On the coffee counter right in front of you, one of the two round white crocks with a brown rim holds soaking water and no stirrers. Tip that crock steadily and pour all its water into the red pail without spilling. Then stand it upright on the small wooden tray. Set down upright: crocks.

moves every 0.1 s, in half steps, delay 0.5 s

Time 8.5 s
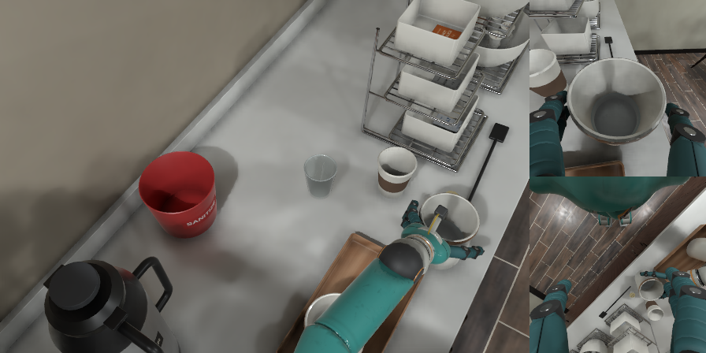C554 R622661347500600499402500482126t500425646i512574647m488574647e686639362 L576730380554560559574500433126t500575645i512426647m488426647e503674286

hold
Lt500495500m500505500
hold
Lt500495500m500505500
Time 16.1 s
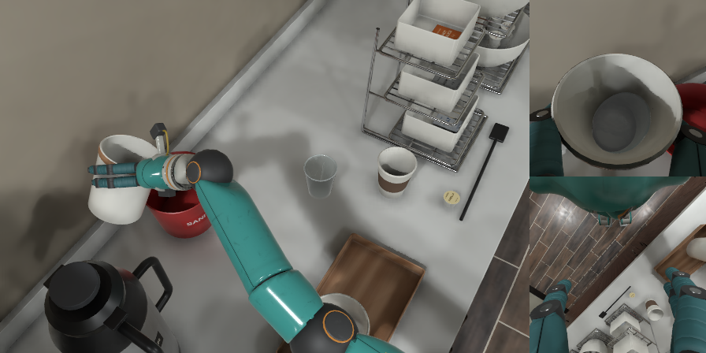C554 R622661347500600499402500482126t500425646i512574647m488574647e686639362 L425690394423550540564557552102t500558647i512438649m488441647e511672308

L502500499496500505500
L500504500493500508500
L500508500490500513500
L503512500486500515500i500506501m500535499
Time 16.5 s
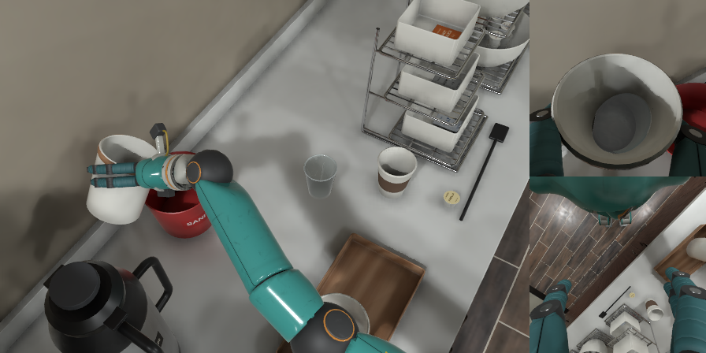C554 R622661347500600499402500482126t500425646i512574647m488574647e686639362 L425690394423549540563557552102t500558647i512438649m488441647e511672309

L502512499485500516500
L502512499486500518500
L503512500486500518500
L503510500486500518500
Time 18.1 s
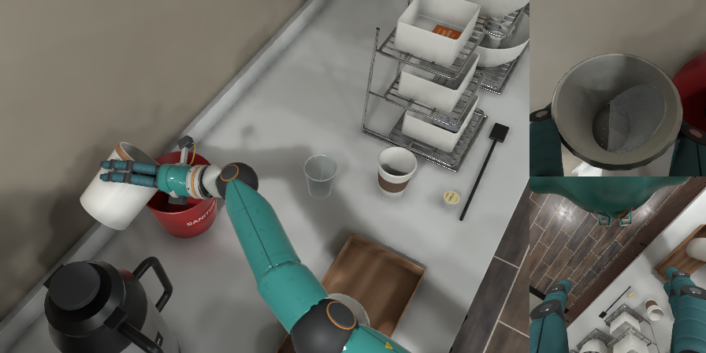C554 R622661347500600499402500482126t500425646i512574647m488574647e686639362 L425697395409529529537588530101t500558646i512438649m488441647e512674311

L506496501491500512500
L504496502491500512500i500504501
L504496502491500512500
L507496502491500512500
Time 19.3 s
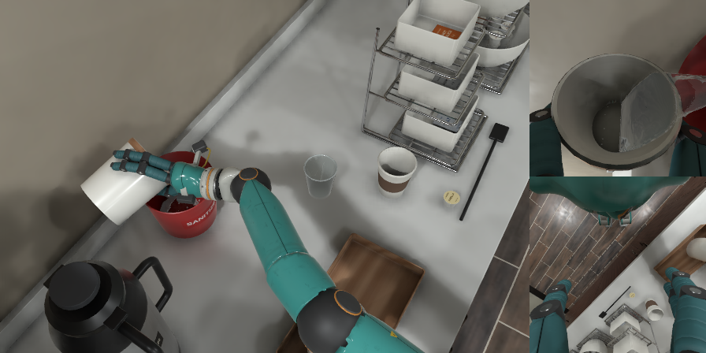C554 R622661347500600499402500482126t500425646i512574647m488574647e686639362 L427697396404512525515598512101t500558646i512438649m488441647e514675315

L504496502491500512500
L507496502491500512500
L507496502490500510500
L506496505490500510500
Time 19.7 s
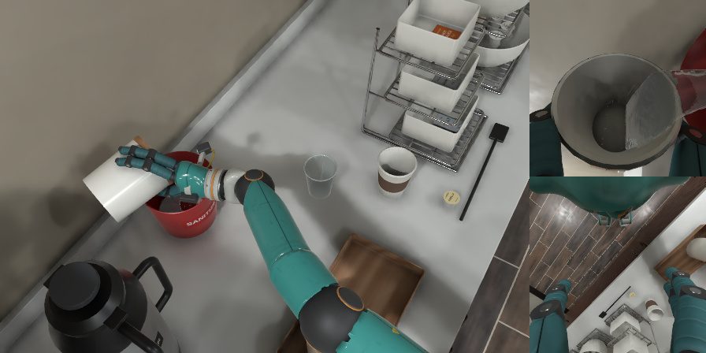C554 R622661347500600499402500482126t500425646i512574647m488574647e686639362 L429696397403506524508600506101t500558646i512438649m488441647e515675316

L506496505493500510500
L505496504491500512500
L505496504491498512500
L505496504491498512500
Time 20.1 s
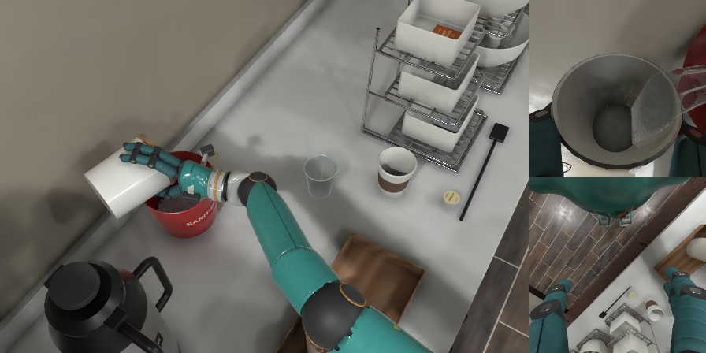C554 R622661347500600499402500482126t500425646i512574647m488574647e686639362 L429696398403500524500600499101t500558646i512438649m488441647e516676317

L509496506490500513500
L508494504488500514500t500468499i500505501m500536499
L508494504490500513500
L506496505490500513500
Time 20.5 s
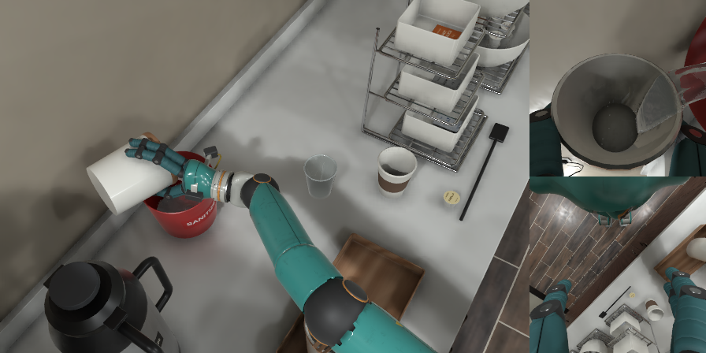C554 R622661347500600499402500482126t500425646i512574647m488574647e686639362 L430695399403494524492599493101t500558647i512438649m488441647e517677319

L506498505491500512500
L505498504493500508500
L503496500496500505500
hold
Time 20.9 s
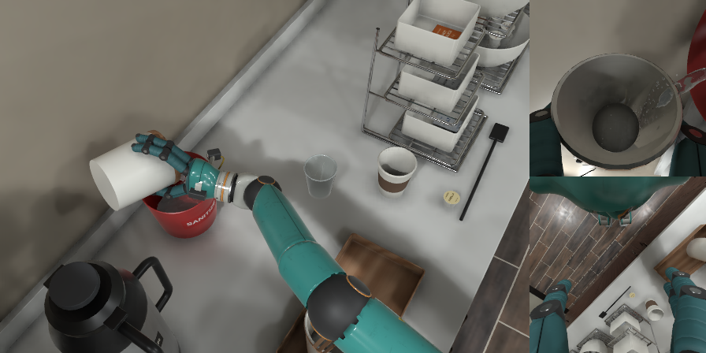C554 R622661347500600499402500482126t500425646i512574647m488574647e686639362 L432695400404486524482597485101t500558647i512438649m488441647e518678321

hold
hold
hold
hold
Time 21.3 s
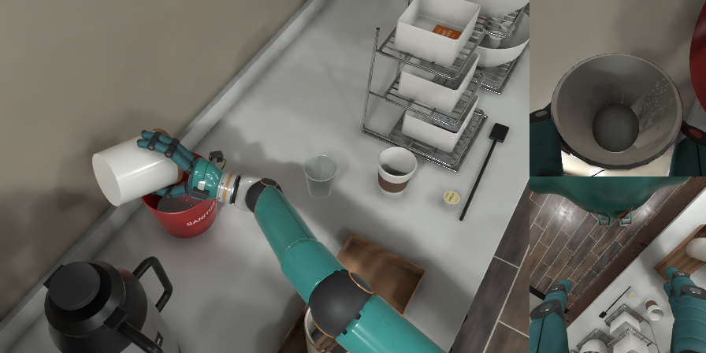C554 R622661347500600499402500482126t500425646i512574647m488574647e686639362 L433695401405482525477595480101t500558647i512438649m488441647e519678322

hold
hold
hold
hold
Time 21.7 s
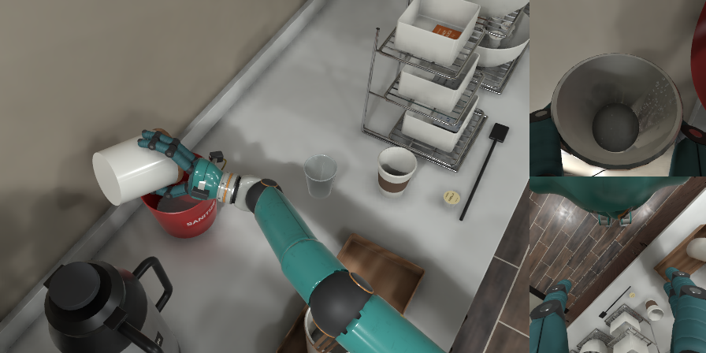C554 R622661347500600499402500482126t500425646i512574647m488574647e686639362 L433694401405482525476595480101t500558647i512438649m488441647e519678323

hold
hold
hold
hold
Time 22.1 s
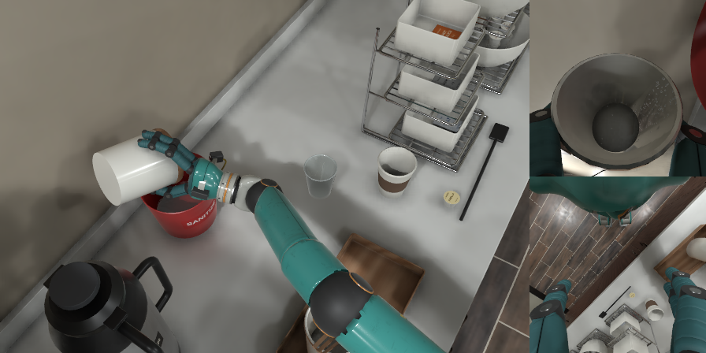C554 R622661347500600499402500482126t500425646i512574647m488574647e686639362 L433694401405482525476595480101t500558647i512438649m488441647e519678323

hold
hold
hold
hold
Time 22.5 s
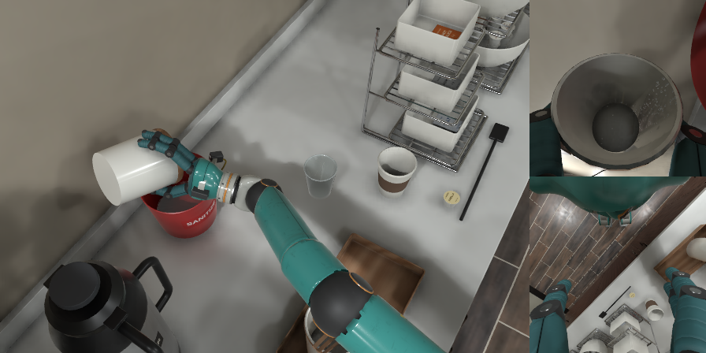C554 R622661347500600499402500482126t500425646i512574647m488574647e686639362 L433694401405482525476595480101t500558647i512438649m488441647e519678323

hold
Lm500537499
hold
hold
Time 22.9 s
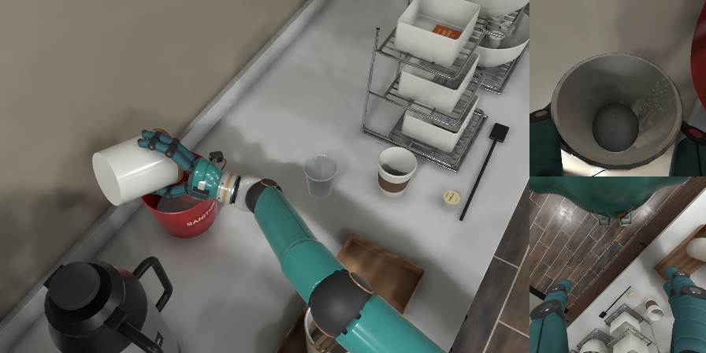C554 R622661347500600499402500482126t500425646i512574647m488574647e686639362 L433694401405482525476595480101t500558647i512438649m488441647e519678323

hold
hold
hold
hold
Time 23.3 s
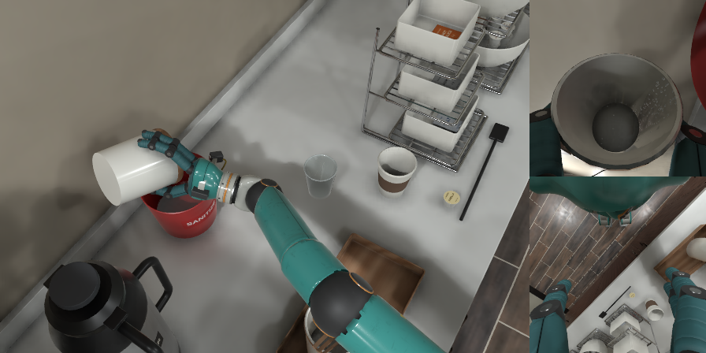C554 R622661347500600499402500482126t500425646i512574647m488574647e686639362 L433694401405482525476595480101t500558647i512438649m488441647e519678323

hold
hold
hold
hold
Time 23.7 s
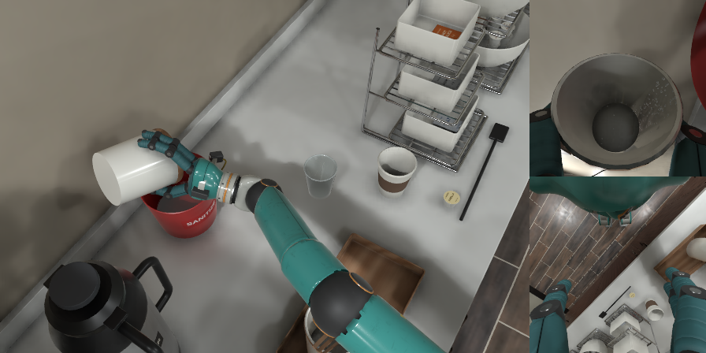C554 R622661347500600499402500482126t500425646i512574647m488574647e686639362 L433694401405482525476595480101t500558647i512438649m488441647e519678323

hold
hold
hold
hold
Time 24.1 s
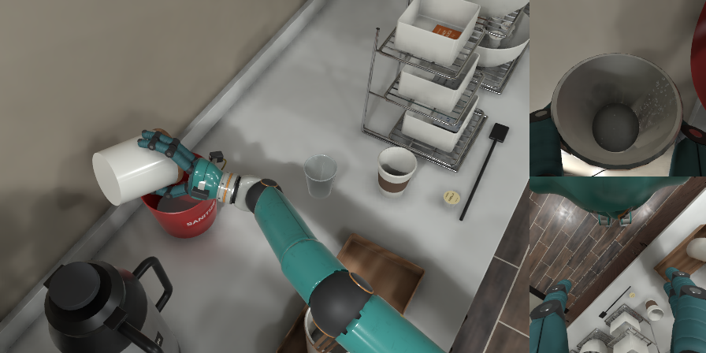C554 R622661347500600499402500482126t500425646i512574647m488574647e686639362 L433694401405482525476595480101t500558647i512438649m488441647e519678323

hold
hold
hold
hold
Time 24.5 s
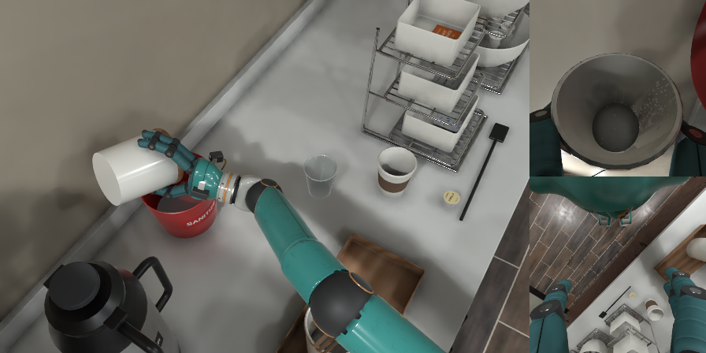C554 R622661347500600499402500482126t500425646i512574647m488574647e686639362 L433694401405482525476595480101t500558647i512438649m488441647e519678323

hold
hold
hold
hold
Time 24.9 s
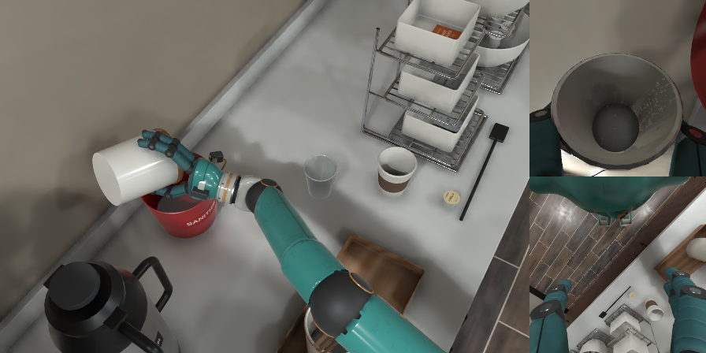C554 R622661347500600499402500482126t500425646i512574647m488574647e686639362 L433694401405482525476595480101t500558647i512438649m488441647e519678323

hold
hold
hold
hold
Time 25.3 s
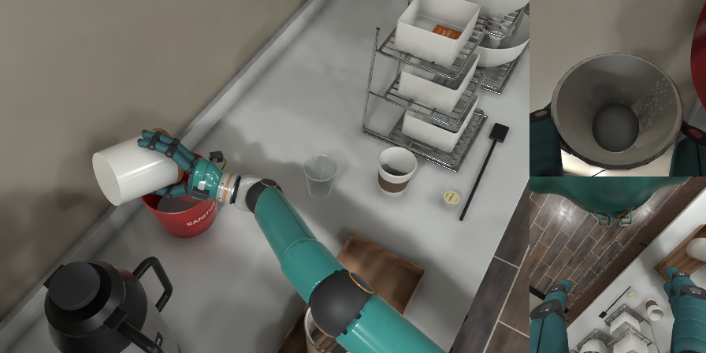C554 R622661347500600499402500482126t500425646i512574647m488574647e686639362 L433694401405482525476595480101t500558647i512438649m488441647e519678323

hold
hold
hold
hold
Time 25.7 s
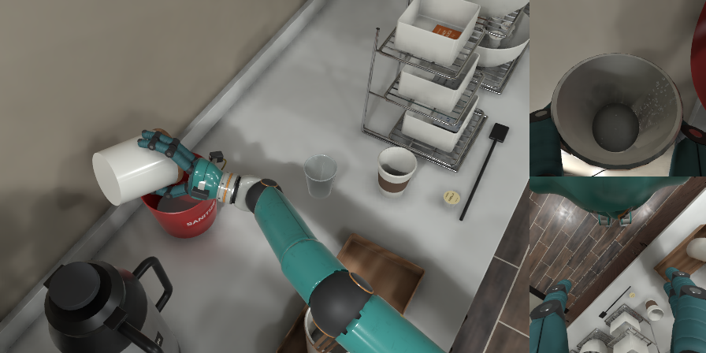C554 R622661347500600499402500482126t500425646i512574647m488574647e686639362 L433694401405482525476595480101t500558647i512438649m488441647e519678323

hold
hold
hold
hold
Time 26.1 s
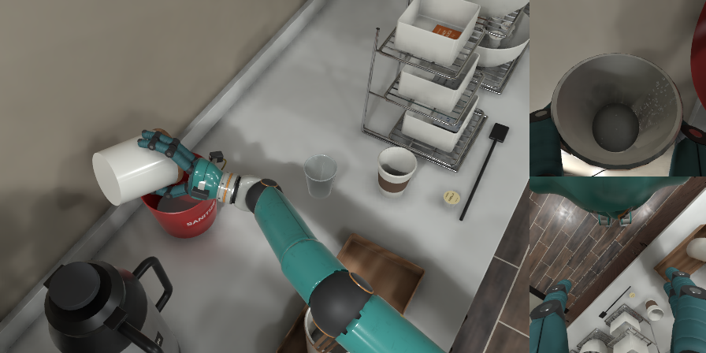C554 R622661347500600499402500482126t500425646i512574647m488574647e686639362 L433694401405482525476595480101t500558647i512438649m488441647e519678323

hold
hold
hold
hold
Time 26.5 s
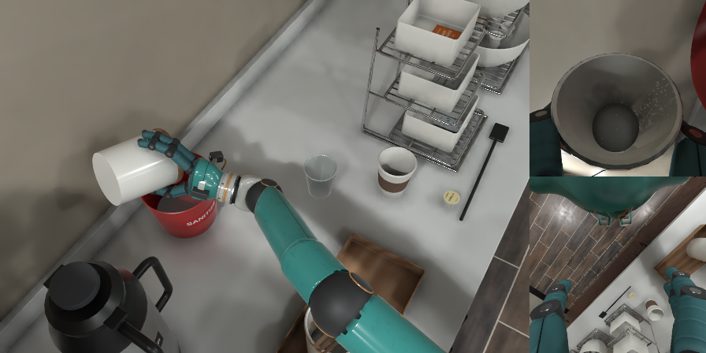C554 R622661347500600499402500482126t500425646i512574647m488574647e686639362 L433694401405482525476595480101t500558647i512438649m488441647e519678323

hold
L499498498500500497500
L498498497504500495500
L495496494508500491500
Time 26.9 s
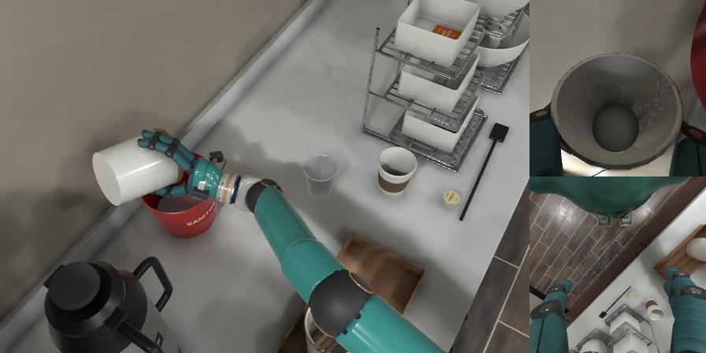C554 R622661347500600499402500482126t500425646i512574647m488574647e686639362 L433694401405482525476595480101t500558647i512438649m488441647e519678323

L492494493512500486500
L491494492517500480500
L490492490519500476500
L490492487522500473500e485490476
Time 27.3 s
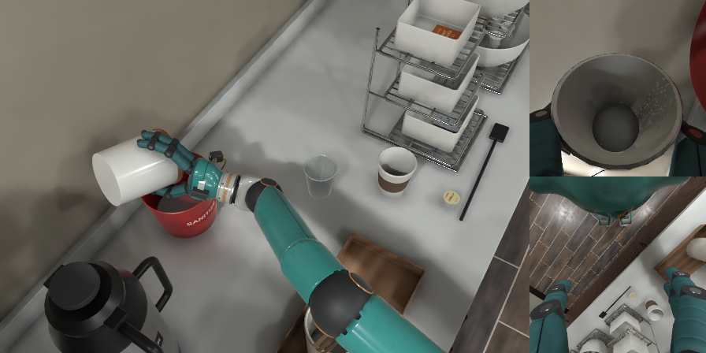C554 R622661347500600499402500482126t500425646i512574647m488574647e686639362 L433695401405483525478596481101t500558647i512438649m488441647e519678322

L493492488524500472500
L499492486522500473500
L508488487522502473500
L512486486524502472500
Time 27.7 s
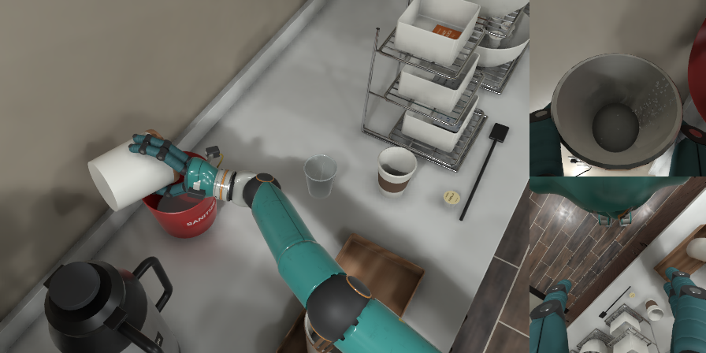C554 R622661347500600499402500482126t500425646i512574647m488574647e686639362 L431694399403495524493600493101t500558647i512438649m488441647e517676319

L516486485524500472500
L526488485522500473500
L534488485522500473500
L547488482524498472500
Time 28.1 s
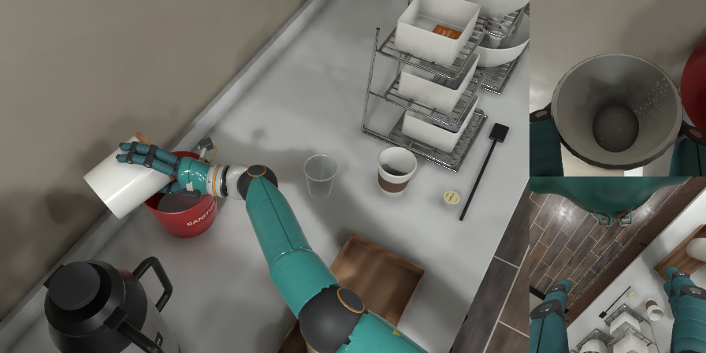C554 R622661347500600499402500482126t500425646i512574647m488574647e686639362 L430693396403509524512599509101t500558647i512438649m488441647e515674315

L558490481524498472500
L570492480522498473500
L579494478522496473500
L588494477524496472500
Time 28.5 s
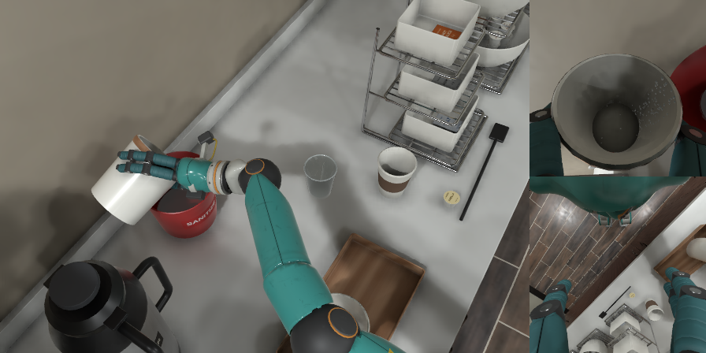C554 R622661347500600499402500482126t500425646i512574647m488574647e686639362 L436691393408527528534590528101t500558647i512438649m488441647e511669305

L589496476525496474500
L589498476525496474500
L588500477522494473500
L589508476521494474500
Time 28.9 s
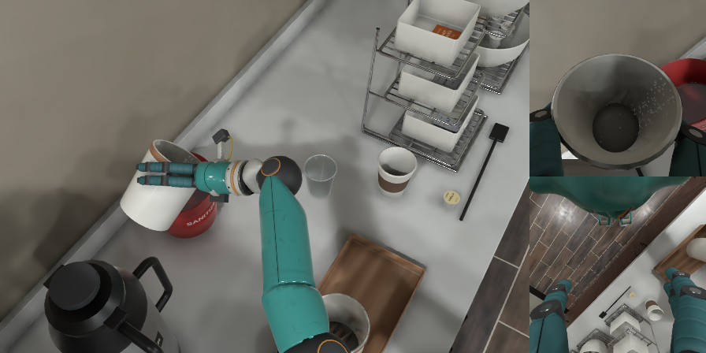C554 R622661347500600499402500482126t500425646i512574647m488574647e686639362 L448690389413539532549576542101t500558647i512438649m488441647e508668298

L591516474520494477500
L590526473522494479500
L588534471520494480500
L590542470518494481500
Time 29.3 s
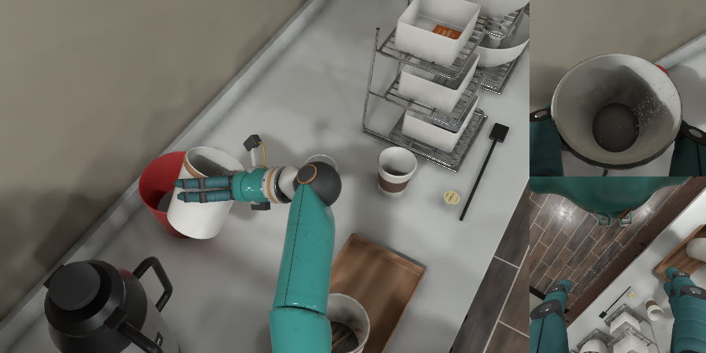C554 R622661347500600499402500482126t500425646i512574647m488574647e686639362 L467690384421549538561555557101t500558647i512438649m488441647e505668289

L592546469518492481500
L592546469518492481500
L587544470518492484500
L587546472516494485500e502498516
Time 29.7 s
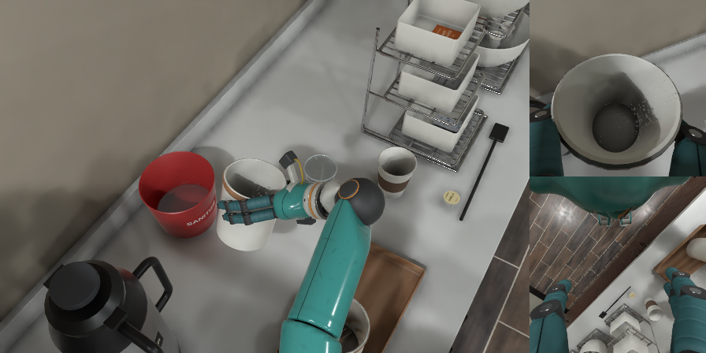C554 R622661347500600499402500482126t500425646i512574647m488574647e686639362 L487695378429555543566534567101t500558647i512438649m488441647e504670284

L586546475515494486500
L585546476509494488500
L580540480507496492500
L572540483502496496500
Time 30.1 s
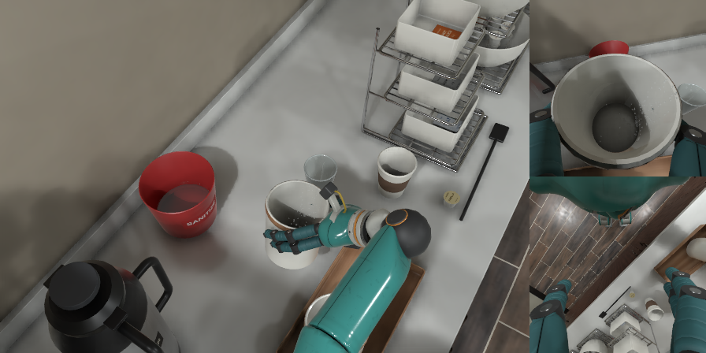C554 R622661347500600499402500482126t500425646i512574647m488574647e686639362 L506704372434558547566515574101t500558647i512438649m488441647e503671282

L563540488
L551540492500498500500
L538540494500498500500
L522534496
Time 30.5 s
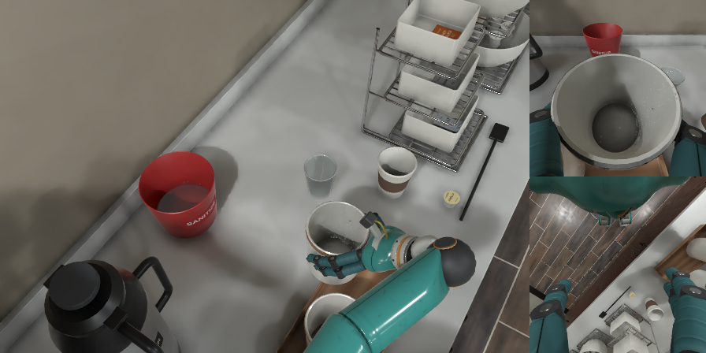C554 R622661347500600499402500482126t500425646i512574647m488574647e686639362 L527715366437559550563501578101t500558647i512438649m488441647e506668291

L510528497
L504520499
L502510499
hold
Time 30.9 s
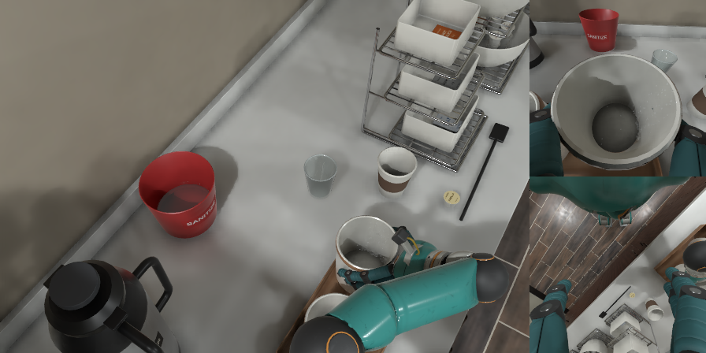C554 R622661347500600499402500482126t500425646i512574647m488574647e686639362 L537723364436559549561500579101t500558647i512438648m488441647e511664301

L500500500
hold
hold
L502498499
